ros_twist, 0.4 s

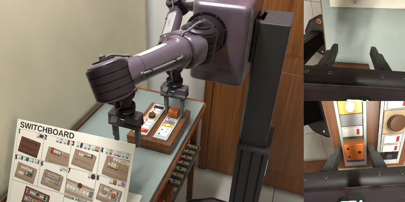R 251 -93 106, -1 0 -100, 100 2 -1, 57. L 295 260 180, 0 0 -100, 100 2 0, 70. Base. Camera -171 1081 935, 35 -77 -53, -91 -40 -1

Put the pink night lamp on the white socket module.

right_twist: {linear: {x: 0.094, y: -0.027, z: 0.077}, angular: {x: 0.00, y: -0.02, z: -0.03}}
right_gripper: {position: 0.062}
left_twist: {linear: {x: 0.000, y: 0.000, z: 0.000}, angular: {x: 0.00, y: 0.00, z: 0.00}}
left_gripper: {position: 0.070}
cmd_vel: {linear: {x: 0.000, y: 0.000}, angular: {z: 0.000}}
